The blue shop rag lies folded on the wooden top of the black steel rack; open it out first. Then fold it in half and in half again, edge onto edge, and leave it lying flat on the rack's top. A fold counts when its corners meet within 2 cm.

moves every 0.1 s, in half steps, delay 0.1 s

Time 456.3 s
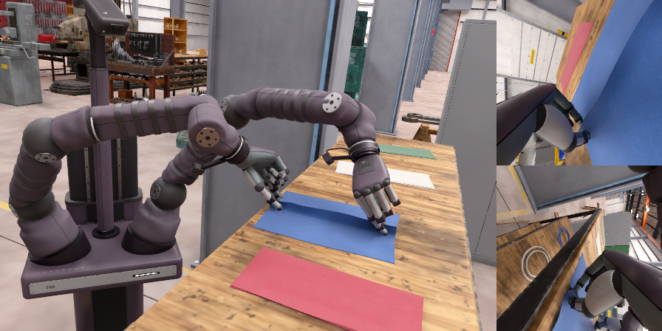C518 R525590457560575473541500591000t514531641i515547642m507535580r491532570l478532563e394563460 L578590433548585477542501591000t515469641i515454642m507465579r491467569l478468562e495552525

Rt503523492i504479489m500500496r500500496l500500497 Lm500500496r500500496l500499497
Rt503526491i504476488m500500496r500500496 Lm500500496r500499496l500499497
Rm500500496r500501496l500500497 Lm500500496l500499497
Rm500500496r500501496l500501497 Lm500500496r500499497l500499497
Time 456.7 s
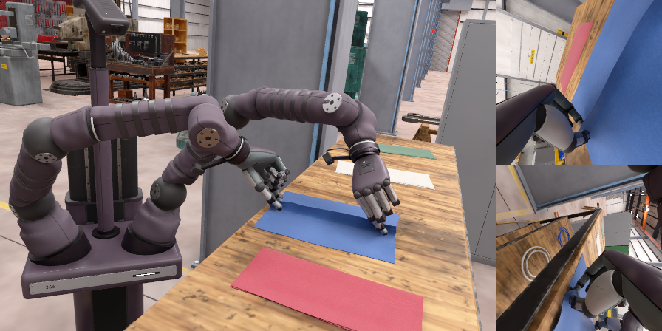C518 R525591457560575473541500591000t514532641i515546642m507536576r491532566l478532560e394563460 L578590433548585477542501591000t515469641i515454642m507464574r491467564l478467558e495552525

Rm500500496l500501497 Lm500500496r500499497l500499497
Rm500500496r500501497l500501497 Lm500500496r500499497l500499497
Rm500500496r500501497l500501497 Lm500500496r500499497l500499497
R497502502m500500496r500501497l500501497 Lm500499496r500499497
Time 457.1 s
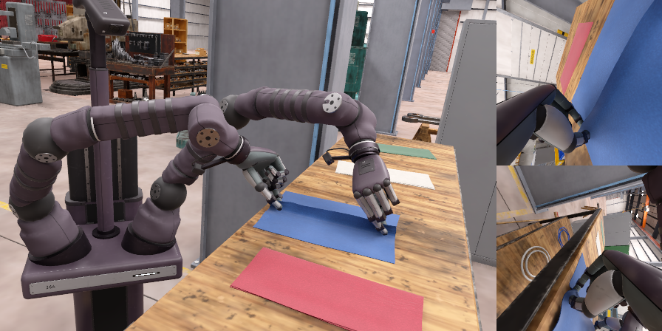C518 R525590457561575473541500591000t514532641i516546642m507536572r491534562l478533557e394563460 L578590433548585477542501591000t515469641i515454642m507464570r491466561l478466555e494552525

R497494502m500501496r500501497l500501497 L497490502l499499498
R497482502m500501497 L497480502m500499498r499498499
R495466503m500501498r500502498l499501498 L495464503t502478493i504521490
R493450505t502520494i502482492m500501498l499501499 L493452505t502484495i503515493m500499499r500499499
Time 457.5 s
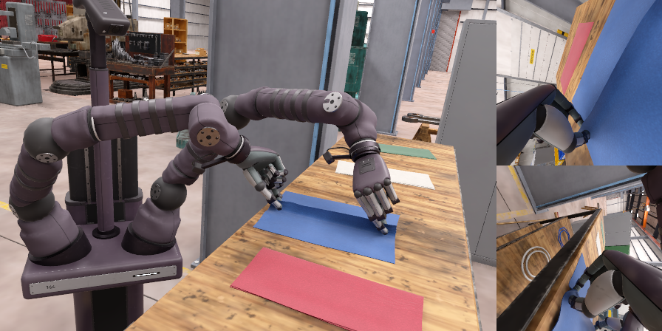C518 R525590457560575473541500591000t515532641i516546642m507537567r491535558l478534553e394563460 L578589433548585478541500591000t515469641i515454642m507463567r491464558l477465552e494553525

R491440511t501515496i501487495l499501499 L490440507t501486496i502513494
R490434517 L488434511
R486426522500502500500 L483426517
R482422530 L479422522500502500500
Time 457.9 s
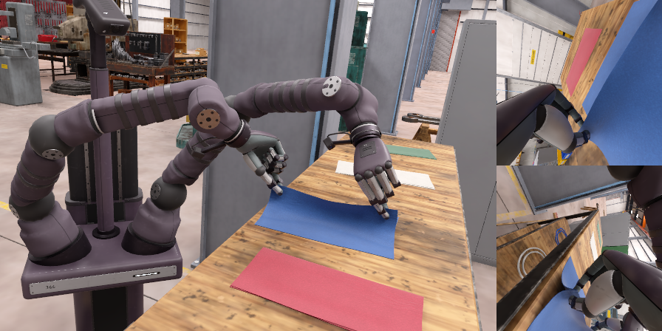C518 R524579459560575473541500591000t514531641i515546642m507538565r491537557l477535551e396561465 L577578434548585478542500591000t515469641i515454642m507462566r491463557l477465552e494552523

R480424534500502500500 L476422524
R478430535500502500500 L476428524500502500500
R479438532 L477438523500502500500
R480448531500504500500 L479448522
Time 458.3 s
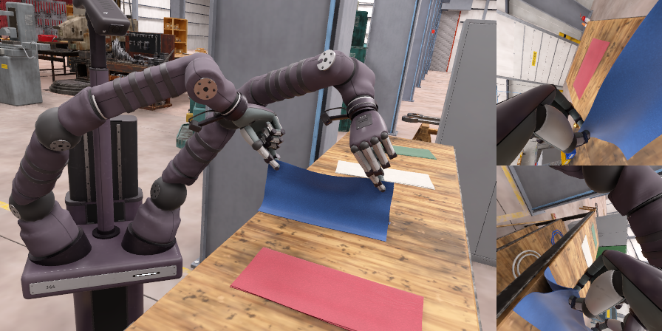C518 R521565465560576473542500591000t514531641i515546642m507538565r491537557l477535551e397557470 L573565439548585477543501590000t515469641i515454642m507462566r491463557l477465552e493552523

R484458529 L479460519500502500500r500500501
R485468523 L483468517
R489480515 L488480511
hold
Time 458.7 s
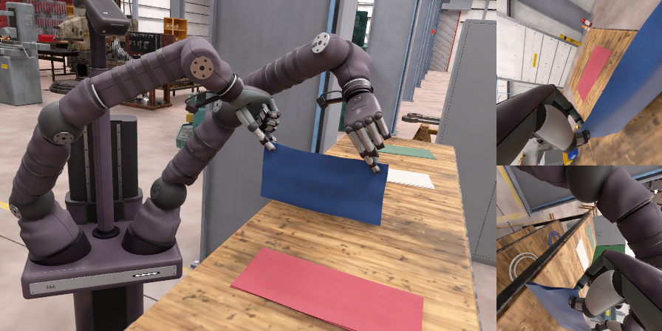C518 R518558469559576472543500590000t514531641i515546642m507538565r491537557l477535551e396555474 L570558442548585476544501590000t515469641i515454642m507462566r491463558l477465552e492551523

L495496503
hold
hold
hold
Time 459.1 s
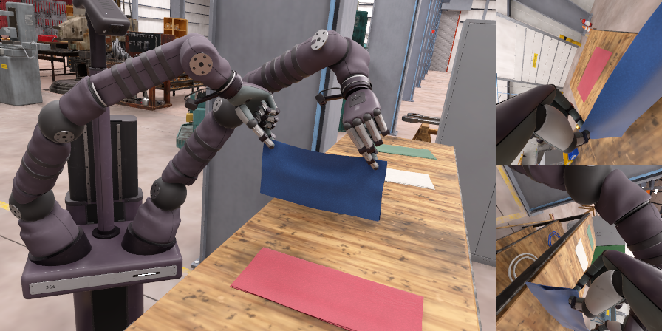C518 R518558470559576472543500590000t514531641i515546642m507538565r491537557l477535551e396555474 L570558442548585476544501590000t515469641i515454642m507462566r491463558l477465552e492551523

hold
hold
hold
hold
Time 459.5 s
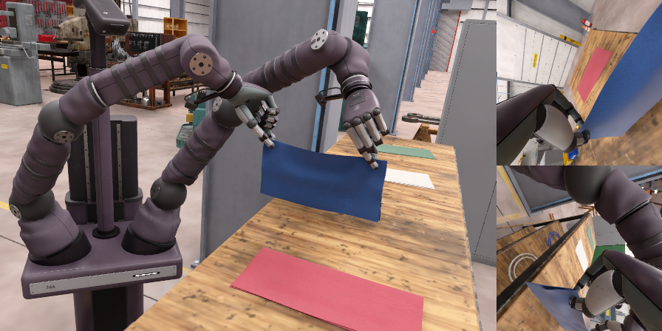C518 R518558470559576472543500590000t514531641i515546642m507538565r491537557l477535551e396555474 L570557442548585476544501590000t515469641i515454642m507462566r491463558l477465552e492551523

R497498502
hold
hold
hold
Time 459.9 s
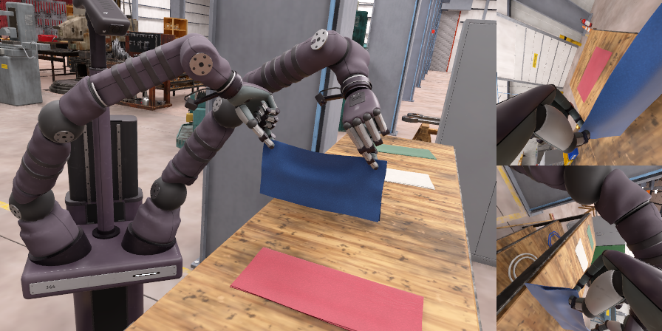C518 R518558470559576472543500590000t514531641i515546642m507538565r491537557l477535551e396555474 L570558442548585476544501590000t515469641i515454642m507462566r491463558l477465552e492551523

hold
hold
hold
hold
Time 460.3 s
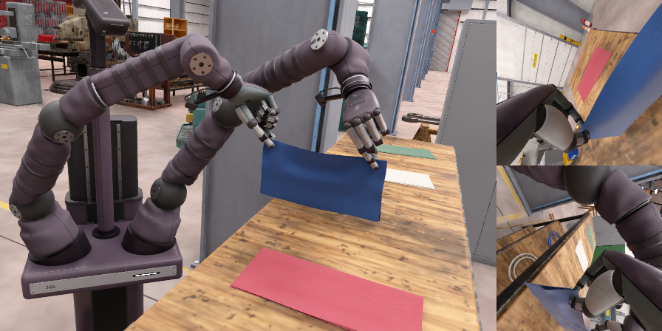C518 R518558470559576472543500590000t514531641i515546642m507538565r491537557l477535551e396555474 L570558442548585476544501590000t515469641i515454642m507462566r491463558l477465552e492551523

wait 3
R490506490503496498500 L490504490502500499500
R484514477508492494500 L485514479
R477524460513488494500 L479524463504498499500
R473528455514486492500 L476530458503498498500
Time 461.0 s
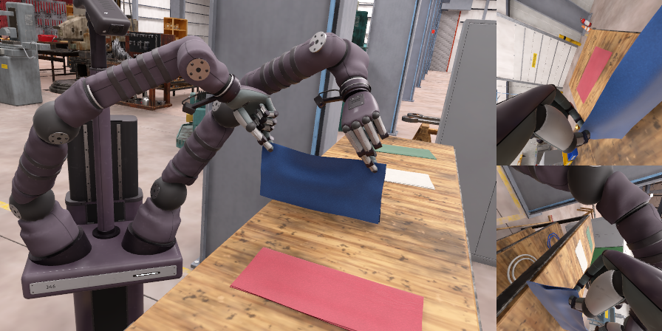C518 R517560466562575477540495592000t514531641i515546642m507538565r491537557l477535551e393556469 L568560439548585478543499590000t515469641i515454642m507462566r491463558l477465552e491551523

R470536450517484493500 L473536455505496497500
R469544449519482492500 L472542454505496497500
R468552444520482491500 L470550450505496497500
R471558445520482491500 L472556449
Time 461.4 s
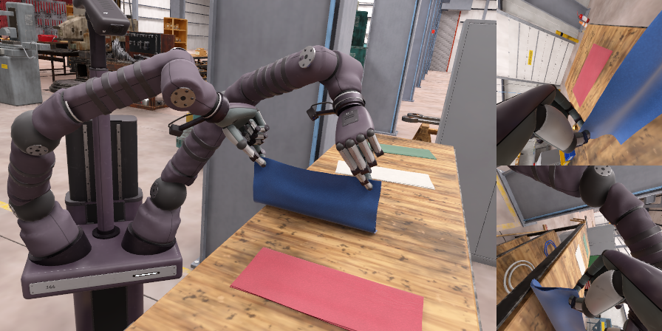C518 R512568457567574492529483594000t514531641i515546642m507538565r491537557l477535551e387561457 L564568430550585482541496591000t515469641i515454642m507462566r491463558l477465552e489549523

R472560446519482492500 L473560451503498498500
R473560451517482493500e484558435 L473558455503498498500
R473556455514484492500e486556442 L476556458503498498500
R476550458513488494500 L476550463503498498500
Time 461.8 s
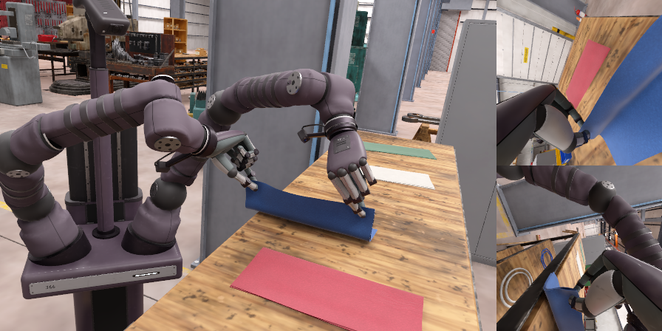C518 R508579448571570508518472594000t514531641i515546642m507538565r491537557l477535551e383570445 L560579421551585484540493591000t515469641i515454642m507462566r491463558l477465552e488549521

R479544466511490495500 L480542468
R482536471509492496500 L482534474502498499500
R486530476506494498500 L486526480
R488522484503496498500 L488520484
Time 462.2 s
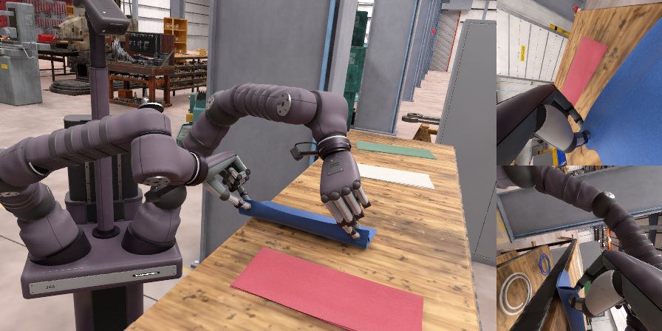C518 R505586443572567515512466593000t514531641i515546642m507538565r491537557l477535551e381576440 L558586416552584486539491592000t515469641i515454642m507462566r491463558l477465552e488549520

R491512491 L491510491
hold
hold
hold
hold
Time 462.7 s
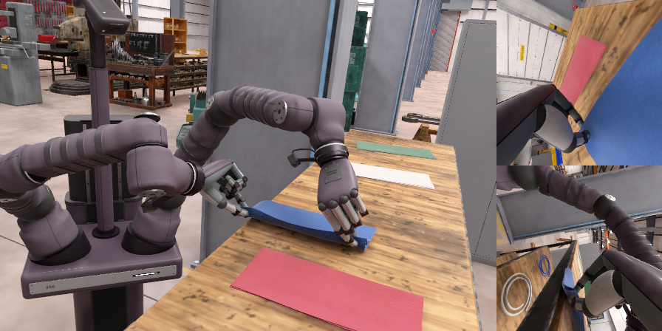C518 R504588442573567517511465593000t514531641i515546642m507538565r491537557l477535551e381578439 L557588414552584486538491592000t515469641i515454642m507462566r491463558l477465552e487549519

R497500500t502513496i502490495m500500501r500499501l500500501 L497500502492506503500t501489497i502510495m500501501l500500501
R497500500497502502500t501499499i500506499m500499502r500498505l501498504 L498500504484512509500t500502499i500495499m500500502r500502504l501502504
R494502499491508504500t501482499i499519499m500498508r500496508l501497507 L496500501486510508500t501518499i499476499m500501507r500504509l500501507
R493500497486514508500t501474499i499525499m499498512r500498507l501498506 L493500493t501526499i499470499m500502507r500501509l501503509
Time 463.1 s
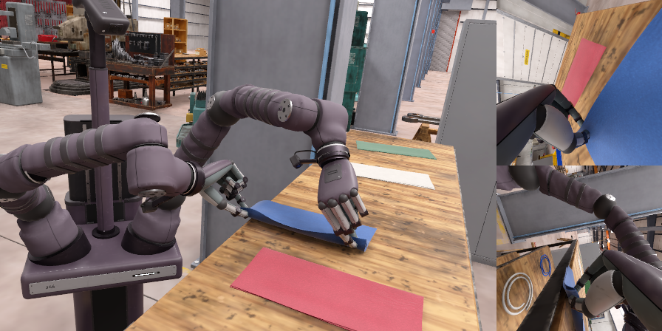C518 R504588441572568514513467593001t515528640i515552641m507536568r491534562l477533555e380577439 L557589414548585478543499590002t515473640i515447641m507463569r491466562l477466556e489549521

R489500491480520509500i499524499r500499507l500499506 L486500483i499474499m499501506r500501507l501502507
R487500485476524512500i501516499m500500507r500499506l500499505 L484500477i501488499m499501507r500501505
R486500480476524512500t501493500i501508500m500500503r500499504 L483498473i501496500m500501506r500502503
R484500477478522511500 L484498470m500501505
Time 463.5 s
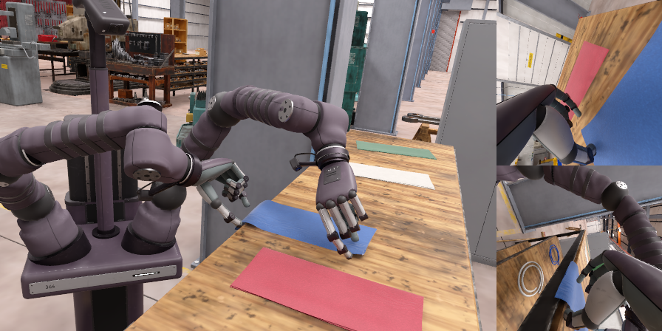C518 R503589438568573495527481594035t514506640i515577640m507535579r491532570l478532562e376569443 L554589410548585477543500590036t515495639i515422640m506465578r491468570l478468562e489550519

R483498473481518508500 L481498469
R483494475485514506500t500501500 L481494469497500500500
R487488482491508504500 L485488479496504501500
R491480491 L490480490492506503500
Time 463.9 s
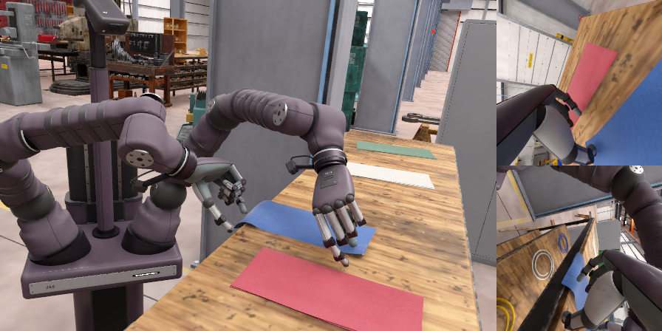C518 R500589433564575482536491593037t515504640i515578641m506535580r491532570l478532563e373565446 L552589405547585477544500590036t515495639i515421641m506465580r491468570l478468562e489551516

R494470495 L496468498487508506500
R492460496 L496460501481510508500
R486452490500504500500 L486454512480502509500
R478450486500506500500 L476454524479490508500
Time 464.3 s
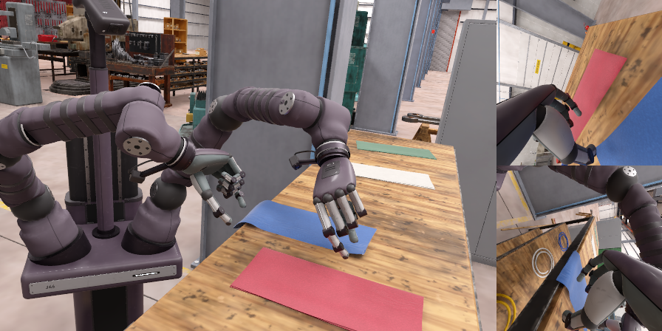C518 R499583431563575481538492592037t515505640i515578641m506535580r491532570l478532563e374563448 L551582404542584466548511587036t515495639i515421641m506465580r491468570l478468562e490551517

R472456488499508498500 L464460535483476507500
R467464491499510498500 L459468543486466505500
R468474493500512500500 L456476546491460504500
R468480493500512500500 L455482547491458504500
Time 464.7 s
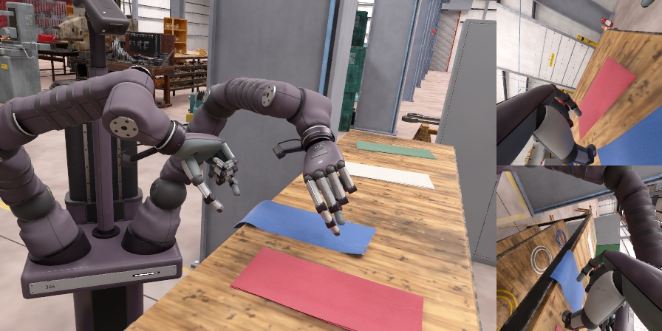C518 R495576429562575477542492590037t515505640i515578641m506535580r491532570l478532563e372561450 L546577410544583466533520592036t515495639i515421641m506465580r491468570l478468562e484546527

R470482492500512500500 L455484547490458502500
R469482490500512500500 L455484547487458502500
R467482491500512500500 L452484546487460502500
R466484490500510500500 L452486546486460505500
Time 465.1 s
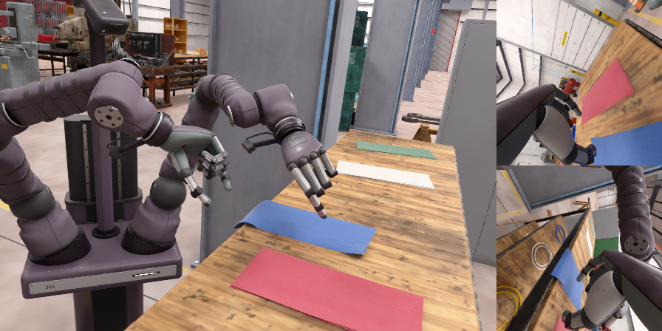C518 R490573426560575473549492587037t515505640i515578641m506535580r491532570l478532563e366558452 L538574419551582473507527596036t515495639i515421641m506465580r491468570l478468562e477541541

R466484490500510500500 L452488546486460505500
R468488489500512500500 L453490545486458505500
R468490489500512500500 L453494545485458503500
R466494490500512500500 L455496547485458503500
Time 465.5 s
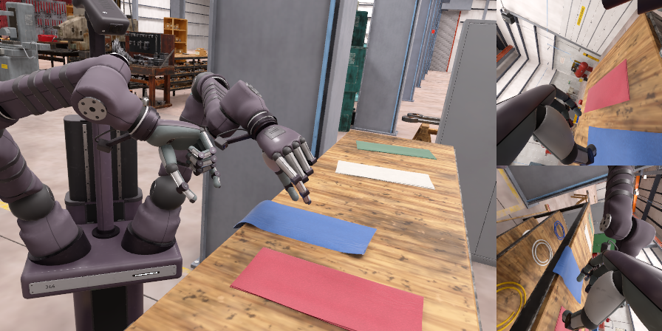C518 R483571424558575468556492583037t515505640i515578641m506535580r491532570l478532563e359554455 L529572428555581481479536591036t515495639i515421641m506465580r491468570l478468562e472541554

R466496490500512500500 L455498547483458504500
R467496491500512500500 L455496547485460506500
R469496490500512500500 L456498546486460505500
R468496489500512500500 L457498547486460505500
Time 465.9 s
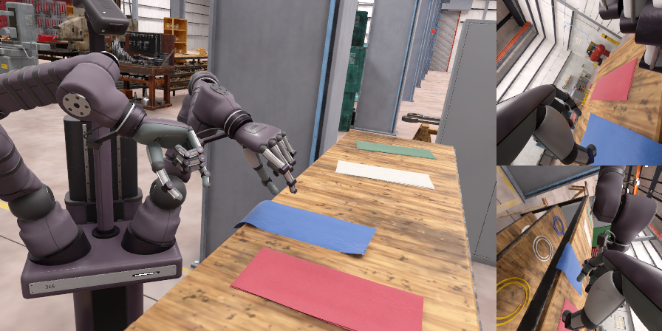C518 R478570422556575465561492579037t515505640i515578641m506535580r491532570l478532563e355552457 L522572436557581486459543581036t515495639i515421641m506465580r491468570l478468562e469541559

R468498489500512500500 L457500547486458505500
R468498489500512500500 L456500548486458505500
R467500491498510501500 L456502546489458505500
R469500490498510501500 L458504544489460505500
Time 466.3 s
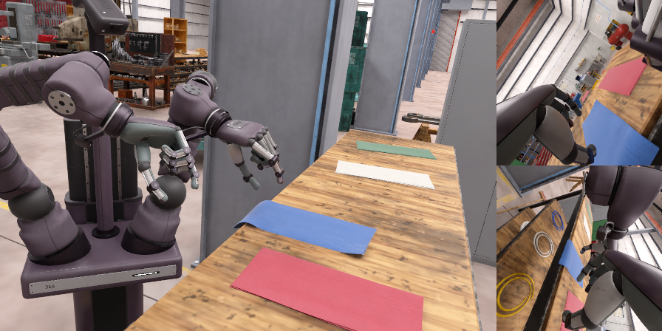C518 R472570419553575461567492574037t515505640i515578641m506535580r491532570l478532563e350550461 L515573445557582493439548563036t515495639i515421641m506465580r491468570l478468562e468541561

R473502492500510500500 L463506541489464505500
R475502493500510500500 L468506537491468504500
R479502495500508500500 L473506531492474503500
R483500497500506500500 L477504523494480502500
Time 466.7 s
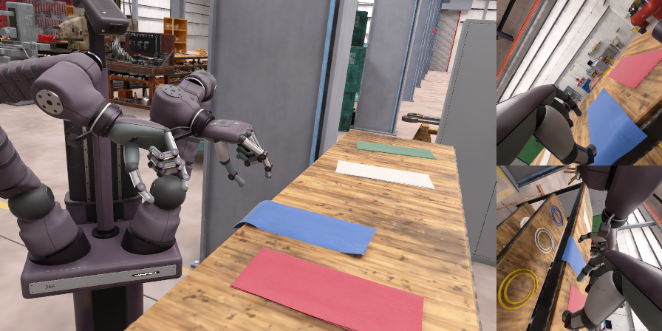C518 R467571417550575457572492569037t515505640i515578641m506535580r491532570l478532563e345548465 L508574453556583500425550543036t515495639i515421641m506465580r491468570l478468562e467540559

R489500498 L486502515497488502500
hold
L496498505
hold
